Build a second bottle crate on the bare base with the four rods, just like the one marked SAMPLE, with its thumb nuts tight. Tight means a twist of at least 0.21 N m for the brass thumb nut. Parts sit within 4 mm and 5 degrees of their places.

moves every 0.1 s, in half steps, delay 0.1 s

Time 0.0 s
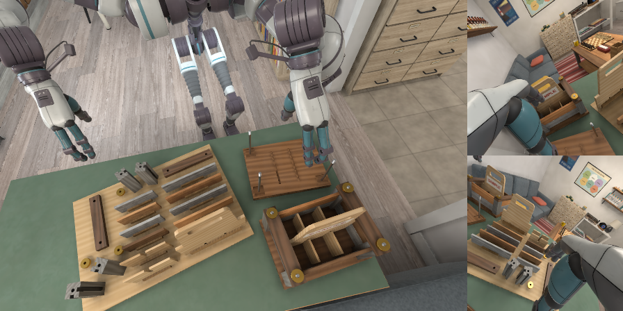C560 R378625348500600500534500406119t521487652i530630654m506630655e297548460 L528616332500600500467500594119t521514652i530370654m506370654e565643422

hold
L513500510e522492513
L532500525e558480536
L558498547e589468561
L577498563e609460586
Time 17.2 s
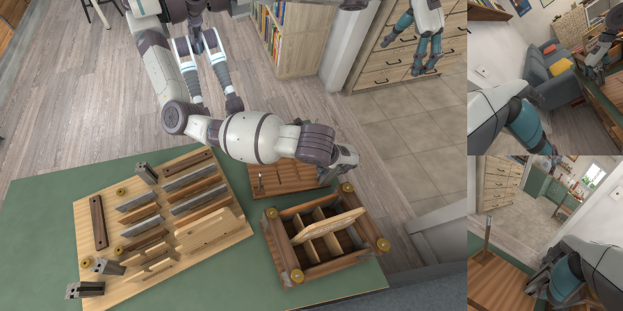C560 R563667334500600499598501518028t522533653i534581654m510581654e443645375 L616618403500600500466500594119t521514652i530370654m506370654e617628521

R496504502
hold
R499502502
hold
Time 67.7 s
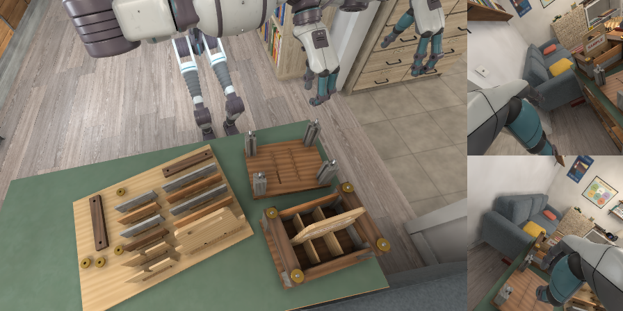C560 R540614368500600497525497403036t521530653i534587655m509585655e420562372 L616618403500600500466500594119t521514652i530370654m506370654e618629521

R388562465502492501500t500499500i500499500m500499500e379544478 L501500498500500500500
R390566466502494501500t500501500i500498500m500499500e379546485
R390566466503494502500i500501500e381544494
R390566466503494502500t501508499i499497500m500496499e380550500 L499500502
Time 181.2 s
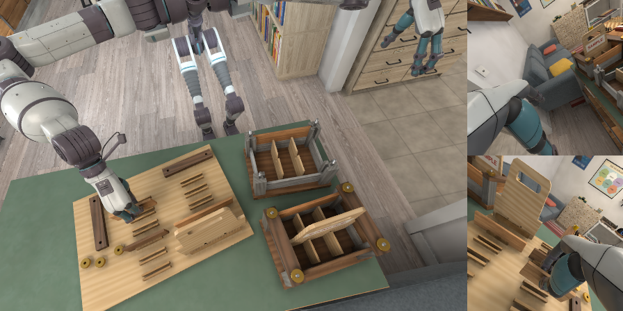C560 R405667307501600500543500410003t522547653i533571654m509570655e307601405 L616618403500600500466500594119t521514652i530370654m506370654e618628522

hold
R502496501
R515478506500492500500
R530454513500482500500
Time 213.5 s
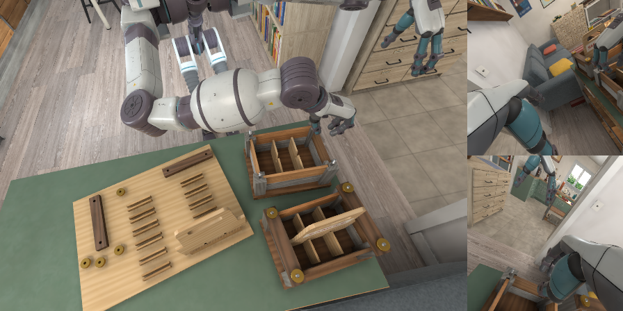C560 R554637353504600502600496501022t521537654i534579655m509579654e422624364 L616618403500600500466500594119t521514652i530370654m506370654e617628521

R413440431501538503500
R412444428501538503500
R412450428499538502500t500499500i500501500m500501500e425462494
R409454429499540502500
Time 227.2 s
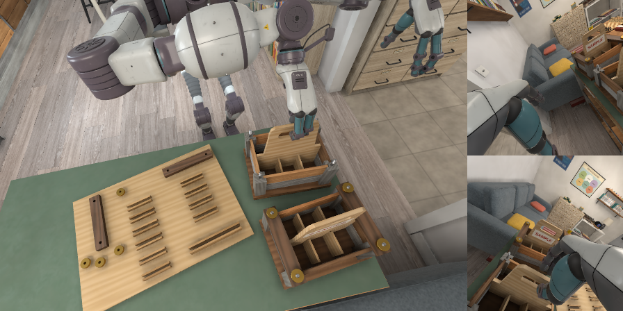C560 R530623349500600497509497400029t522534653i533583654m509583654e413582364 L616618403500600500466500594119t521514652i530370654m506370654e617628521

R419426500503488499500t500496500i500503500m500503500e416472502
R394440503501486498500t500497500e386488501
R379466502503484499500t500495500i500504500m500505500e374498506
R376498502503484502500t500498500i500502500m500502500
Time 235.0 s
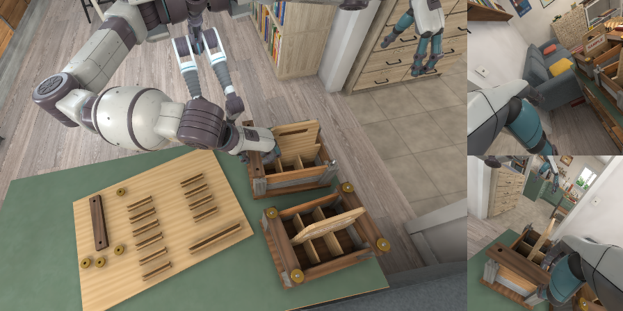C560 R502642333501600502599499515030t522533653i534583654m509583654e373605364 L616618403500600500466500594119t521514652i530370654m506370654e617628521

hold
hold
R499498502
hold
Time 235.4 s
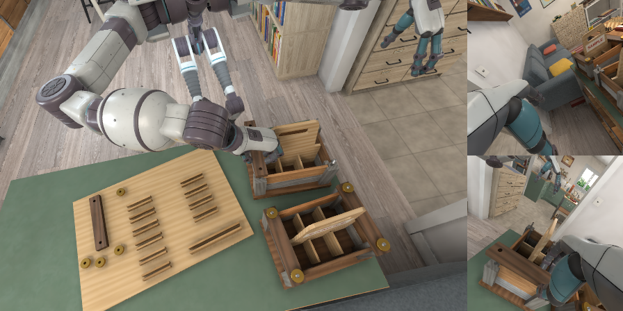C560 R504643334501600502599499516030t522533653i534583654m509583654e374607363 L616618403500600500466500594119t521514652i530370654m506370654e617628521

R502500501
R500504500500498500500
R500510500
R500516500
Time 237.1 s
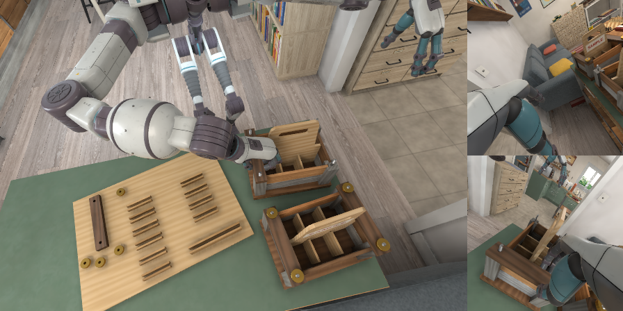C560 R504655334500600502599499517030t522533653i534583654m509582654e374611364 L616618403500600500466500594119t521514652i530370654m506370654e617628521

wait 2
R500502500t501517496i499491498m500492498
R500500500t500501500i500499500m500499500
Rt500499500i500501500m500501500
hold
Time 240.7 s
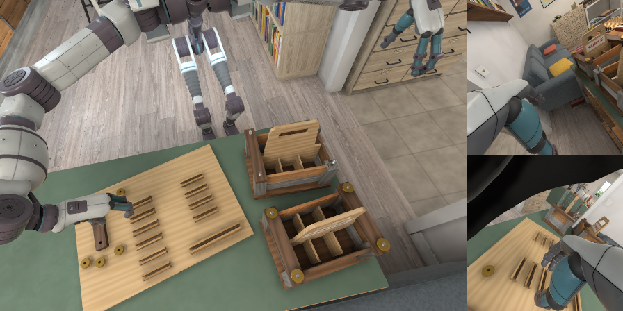C560 R389664298501600500592499539055t521520653i534595655m509595655e327615386 L616618403500600500466500594119t521514652i530370654m506370654e618628521

R423544474501496503500
R431546476500496504500e516506493
R450546483498496503500e513506489
R468542491e508510493
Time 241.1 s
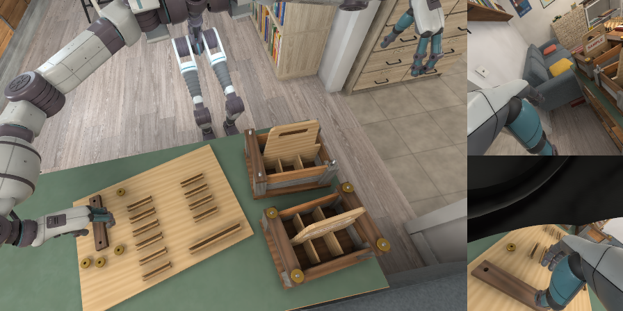C560 R371673292501600500591499542056t521520653i534596655m509596655e329618384 L616618403500600500466500594119t521514652i530370654m506370654e617628521

R489528496
hold
hold
hold
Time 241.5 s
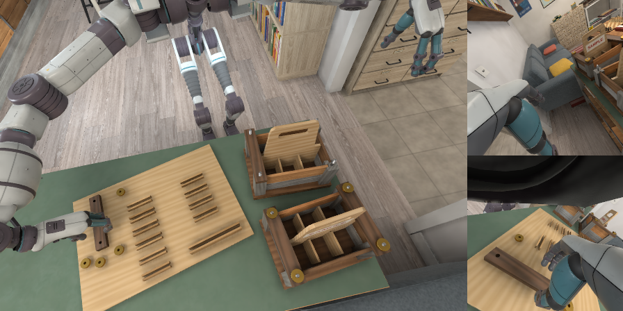C560 R367679291500600500590500543056t521520653i534596655m509596655e330620384 L616618403500600500466500594119t521514652i530370654m506370654e617628521

R500506500
R499514502502500501500
R499522502
R500526500
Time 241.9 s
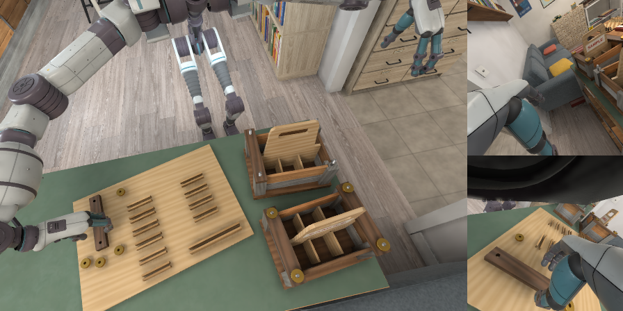C560 R367680291500600500590500543056t521520653i534596655m509596655e330620383 L616618403500600500466500594119t521514652i530370654m506370654e617628521

R500526500
R500522500
R500514500
hold
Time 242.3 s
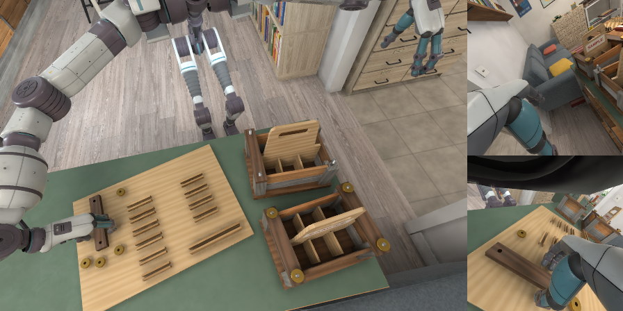C560 R367685291499600500590500543056t521520653i534596655m509596655e331622383 L616618403500600500466500594119t521514652i530370654m506370654e617628521

hold
Rt500504500i500497500m500497500
Rt500505500i500495500m500495500
Rt500505500
Rt500504500i500495500m500495500
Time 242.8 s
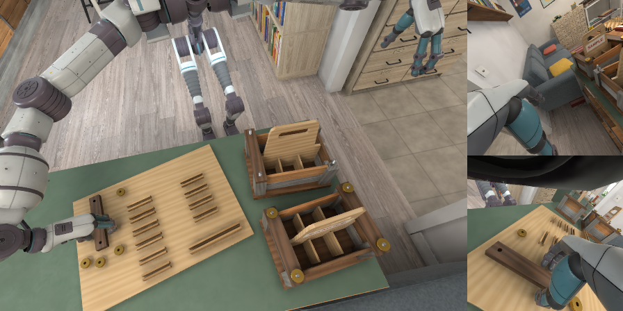C560 R367686291500600500590500543051t521523653i534594655m509594654e331623383 L616618403500600500466500594119t521514652i530370654m506370654e617628521

Rt500504500i500495500m500495500
Ri500495500m500495500
Rt500504500i500495500m500495500
Rt500505500i500495500m500495500
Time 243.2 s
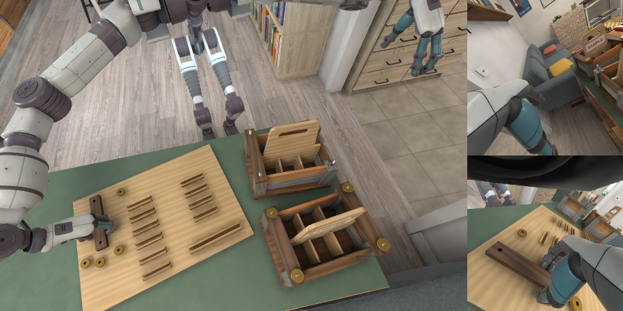C560 R367686291499600500590500543041t521526653i534588655m509588654e331623383 L616618403500600500466500594119t521514652i530370654m506370654e617628521

Rt500505500i500495500m500495500
Rt500505500i500495500m500495500
Rt500501500i500498500m500499500
R500500500t501514497i499495498m499495498
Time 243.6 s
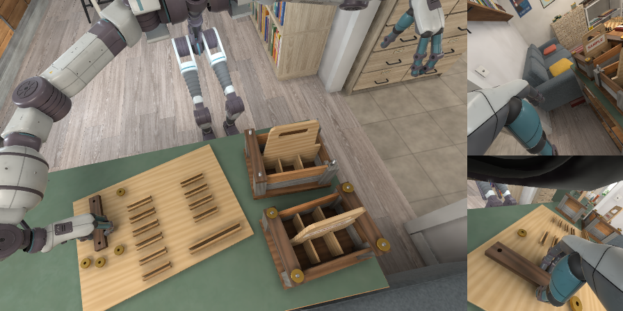C560 R367686291499600500590501543033t521529654i534582655m509582654e331623383 L616618403500600500466500594119t521514652i530370654m506370654e617628521

Rt502527493i498489497m499490496
R501496498t503536488i497484495m499485494
R503484499m499485494
R502472501t504535488i498481494m499483493
R499460502
R500452500e496476500
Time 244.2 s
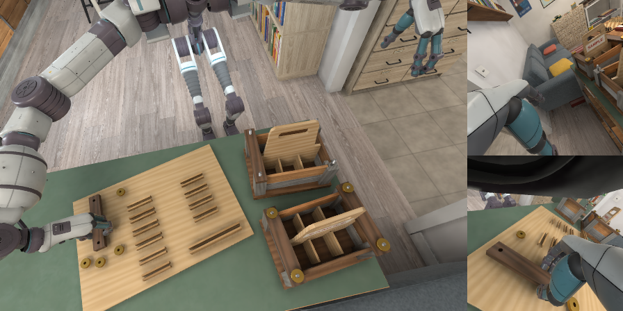C560 R367683291499600500590500543030t521532653i533582654m509582654e331622383 L616618403500600500466500594119t521514652i530370654m506370654e617628521

R500456500
R500468500
R500486500
hold
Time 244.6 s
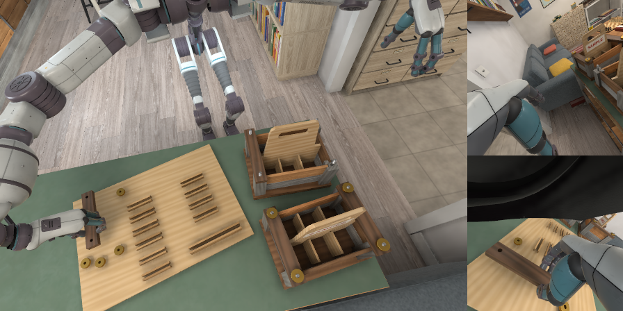C560 R367674291499600500590500543030t521532653i534582654m509582654e330618384 L616618403500600500466500594119t521514652i530370654m506370654e618628521

hold
R522480494
R546460488500502500500
R572438479500504500500
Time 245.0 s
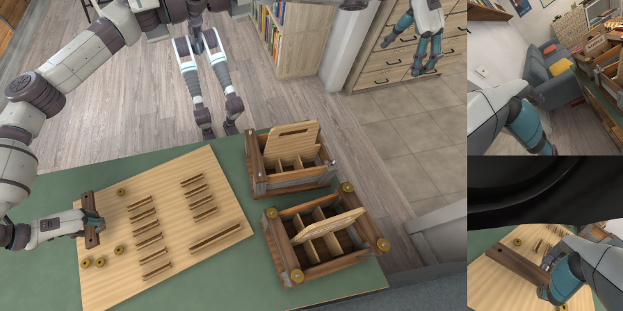C560 R369672290500600500590500543030t521532653i534582654m509582654e331617383 L616618403500600500466500594119t521514652i530370654m506370654e618628521

R589428478500504500500
R605426482502504501500e547468472
R609432491502506501500e543472474
R613436501500506500500e534478481
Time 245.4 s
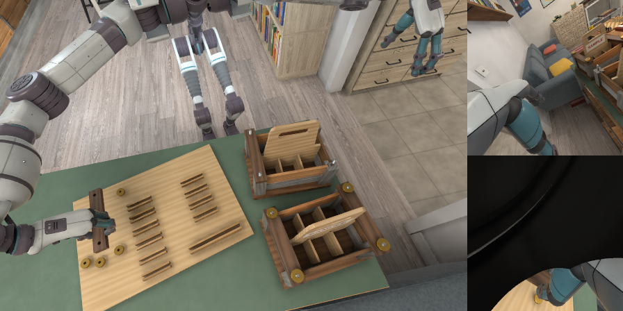C560 R387658286499600501592500540030t521532653i534582654m509582654e339612377 L616618403500600500466500594119t521514652i530370654m506370654e618628521

R617444510e532484484
R620450516501504498500e532482484
R621452519501504498500e535482483
R620456524501504498500e538486483
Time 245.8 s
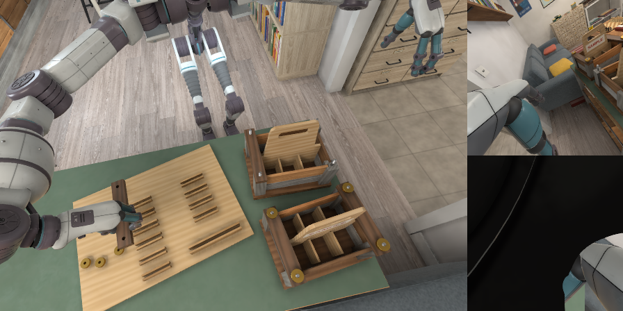C560 R413645288499600501593501537030t521532653i534582654m509582654e347608373 L616618403500600500466500594119t521514652i530370654m506370654e617628521

R619456525501506498500e541486482
R621458526e545484482
R622460529498504499500e548484481
R622462529500504500500e550482485
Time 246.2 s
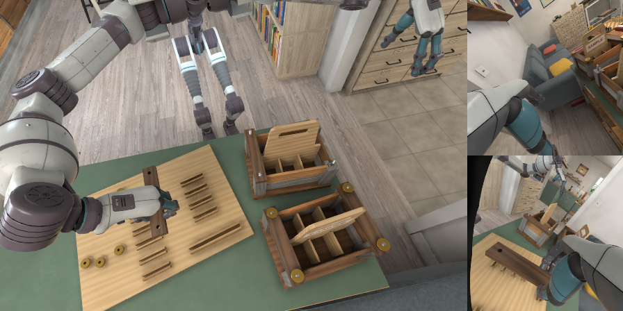C560 R439635293499600502594500533030t521532653i534582654m509582654e357604369 L616618403500600500466500594119t521514652i530370654m506370654e617628521

R622458529501504498500e558478483
R621462531501504498500e563482483
R621462531499504497500e564482486
R620464532499504497500e568480486
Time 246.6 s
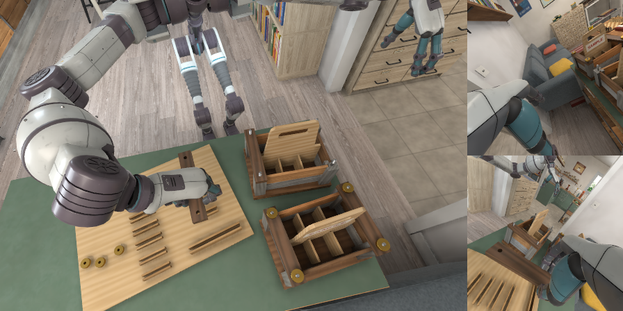C560 R466627299499600502595501530030t521532653i534582654m509582654e370600365 L616618403500600500466500594119t521514652i530370654m506370654e618628521

R620464532500504500500e572478491
R621464531500506500500e578476492
R623464532e584474495
R622464533499504497500e584472498
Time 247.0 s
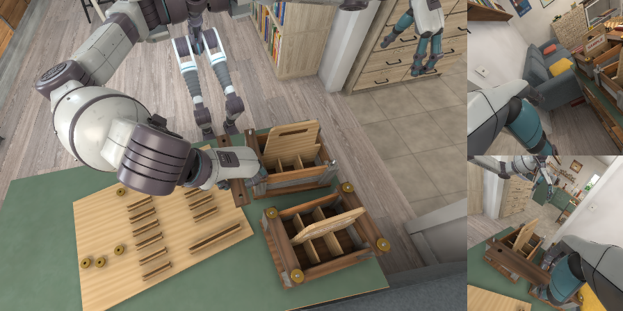C560 R492619306499600502596501527030t521532653i534582654m509582654e387594362 L616618403500600500466500594119t521514652i530370654m506370654e617628521

R621466535499504497500e587474502
R619468534500504500500e593476507
R617472533500504500500e595476511 Le500498504
R614478534498504499500e588478516
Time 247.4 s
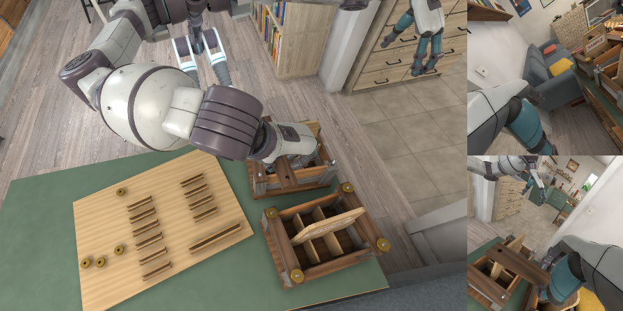C560 R519611314499600503597500524030t521532653i534582654m509582654e407588362 L616618403500600500466500594119t521514652i530370654m506370654e618629521

R611480536498504499500e587480518 Le500496504
R604494540500504500500e581488519
R600504539500504500500 Le500506500
R593516540498504499500t503534488
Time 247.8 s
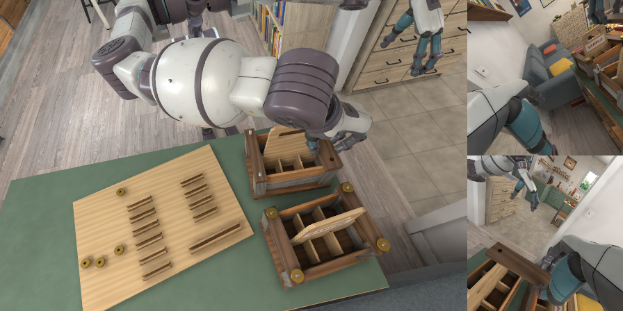C560 R543608322499600503598500521030t521532653i534582654m509582654e428584366 L616618404500600500466500594119t521514652i530370654m506370654e618629521

R581526544499504497500
R562548545
R546558540498502499500
R526566536
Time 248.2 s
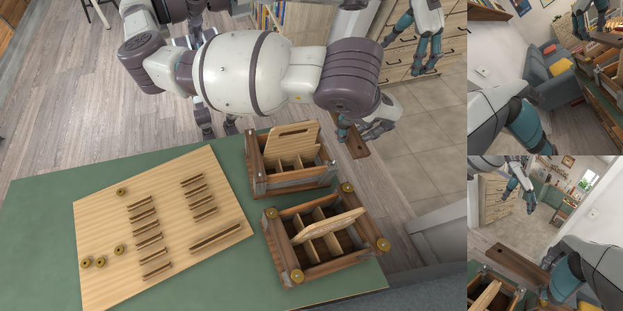C560 R561613331499600504598500519030t521532653i534582654m509582654e440586370 L616618404500600500466500594119t521514652i530370654m506370654e617628521

R511570532501502498500
R498566527e471532486
R489566523
R485560521
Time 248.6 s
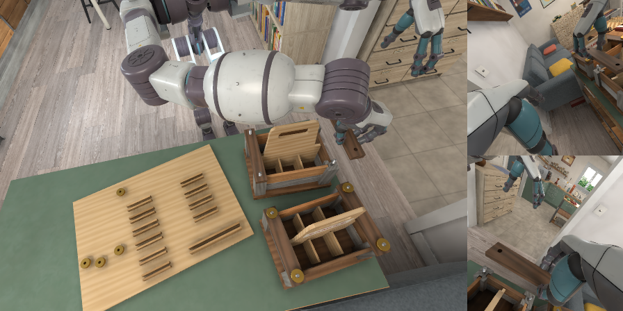C560 R565628338499600503599500517030t521532653i534582654m509582654e437593367 L616618403500600500466500594119t521514652i530370654m506370654e617628521

R483558518
R486546513
R488536509
R493520508
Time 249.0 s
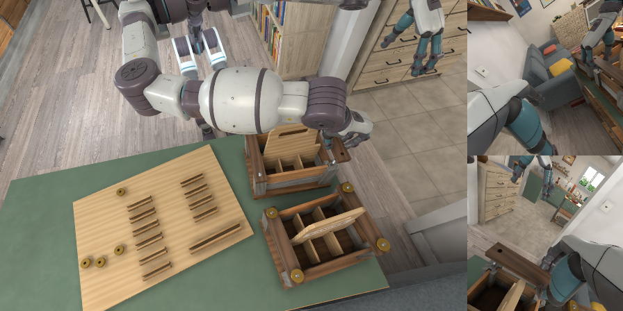C560 R561640342500600503599500517030t521532653i534582654m509582654e430600365 L616618403500600500466500594119t521514652i530370654m506370654e617628522

Re494496499
R500498500
hold
hold
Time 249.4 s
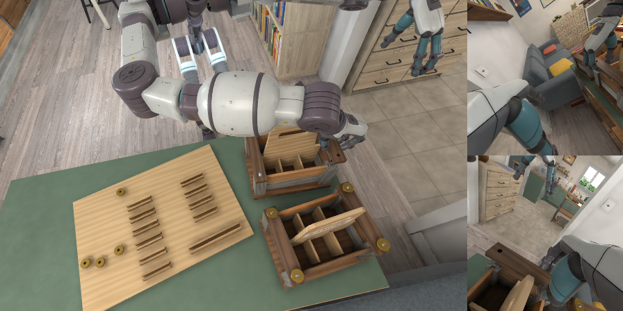C560 R561643343500600503598500517030t521532653i534582654m509582654e428600364 L616618403500600500466500594119t521514652i530370654m506370654e617628521

hold
R500502500
R500504500499502502500
R500508500
R499510502
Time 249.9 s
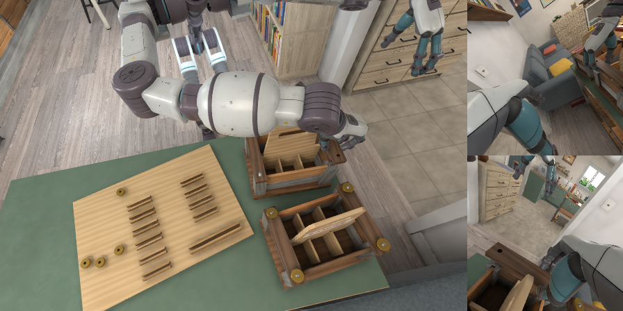C560 R561643343499600503599500517030t521532653i534582654m509582654e429600364 L616618403500600500466500594119t521514652i530370654m506370654e617628521

R500512500
R500512500
R500512500
R500512500
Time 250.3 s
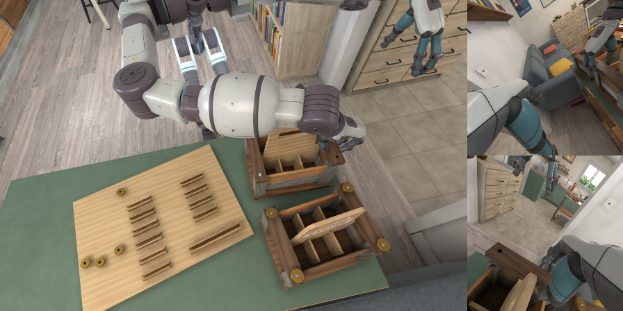C560 R561646343499600503599501516030t521532653i534582654m509582654e428602364 L616618403500600500466500594119t521514652i530370654m506370654e617628521

R500508500
hold
hold
R500520500
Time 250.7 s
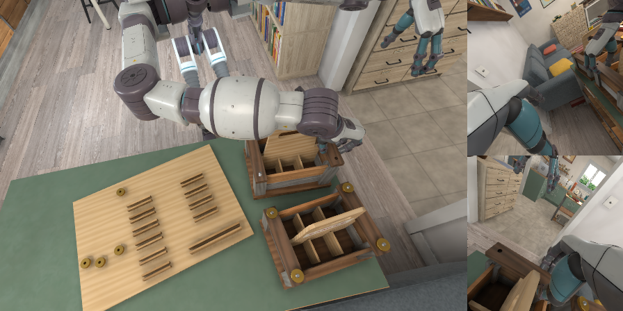C560 R561648343499600503599501516030t521532653i534582654m509582654e428603364 L616618403500600500466500594119t521514652i530370654m506370654e617628521

R500538500501500498500
R500538500
R500522500e496506500
R499510502
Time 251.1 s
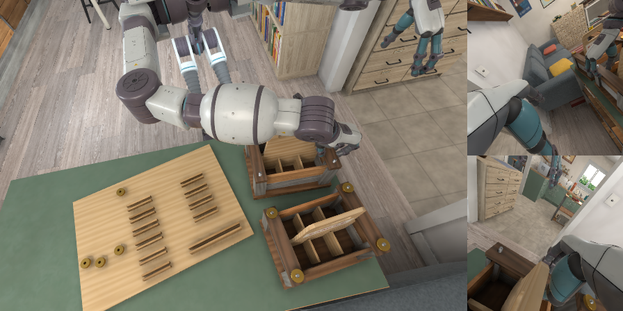C560 R561654343500600503599500516030t521532653i534582654m509582654e428607364 L616618403500600500466500594119t521514652i530370654m506370654e617628521

hold
hold
hold
Rt502526492i498486496m499487495
Rt501509498i499495499m500495499
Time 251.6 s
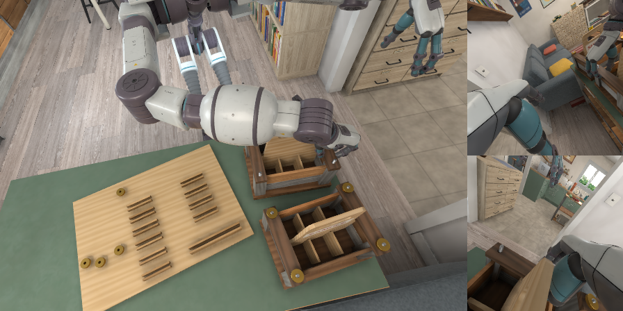C560 R561655343500600503599500516030t521532653i534582654m509582654e427606364 L616618403500600500466500594119t521514652i530370654m506370654e617628521

Rt500499500i500501500m500501500
hold
Ri500501500m500501500
R500500500t500500499i500501500m500501500
Rt500498500i500503500m500503500
Rt500494500i500507500m500507500
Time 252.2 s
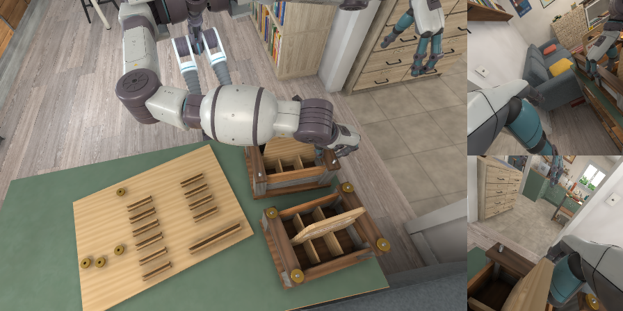C560 R561655343500600503599500516035t521529653i534585655m509584654e428606364 L616618403500600500466500594119t521514652i530370654m506370654e617628521

Rt500492500i500509500m500509500
Rt500494500i500506500m500506500
Rt500498500m500503500
R500492500
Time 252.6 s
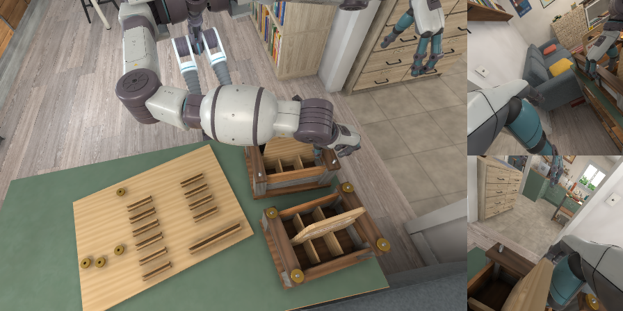C560 R561655343500600503599500516050t521522653i534593655m509593654e428606364 L616618403500600500466500594119t521514652i530370654m506370654e617628521

R500466500
R495436497t501501500
R480410491498502499500t501505500i500498500m500498500e480450498
R455408481498506499500t500503500
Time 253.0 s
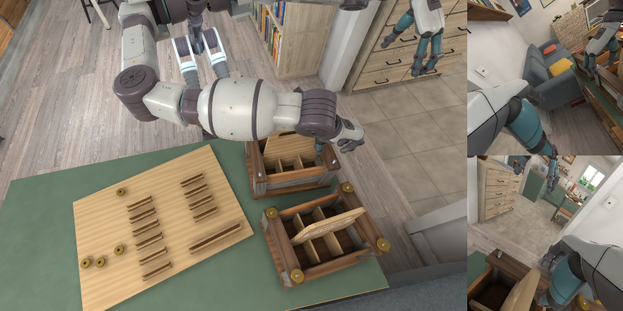C560 R560645343500600503599500516050t521523653i534593655m509593654e428603364 L616618403500600500466500594119t521514652i530370654m506370654e617628521

R417440468499510502500t500503500
R385474454502514501500t500499500e392484486
R374492450502514501500e379496490
R374498450500514500500t500499500e383502495
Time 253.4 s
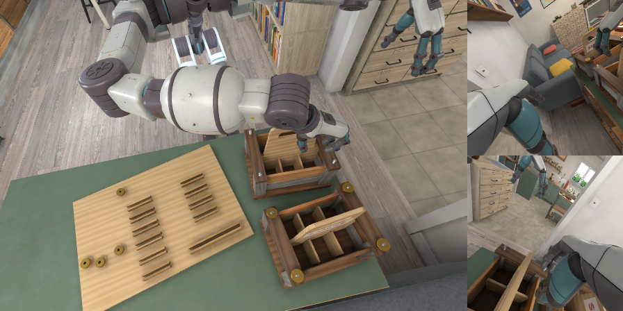C560 R540634335500600502600500508045t521526653i534591655m509591654e412596362 L616618403500600500466500594119t521514652i530370654m506370654e617628521

R376504451500514500500t500504500i500498500m500498500e386504501
R376504451500514500500t500501500i500499500m500499500e387502508
R375508453501514503500e396506512
R376510451501514503500e400508516
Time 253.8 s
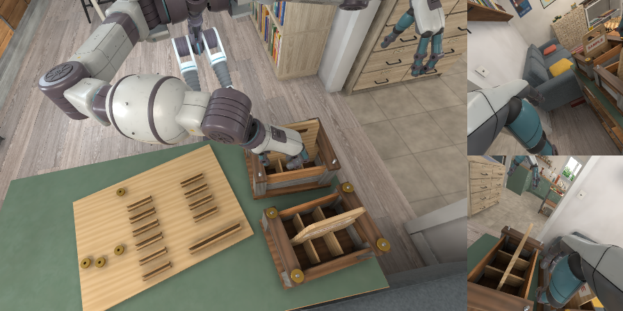C560 R513634325501600501600499497042t522527653i534590655m509590654e386596362 L616618403500600500466500594119t521514652i530370654m506370654e617628521

R378508450502514501500m500499500e406510519
R377510452500514500500e408510523
R379514453499512502500i500499500e413512526
R381514454499512502500e422512527
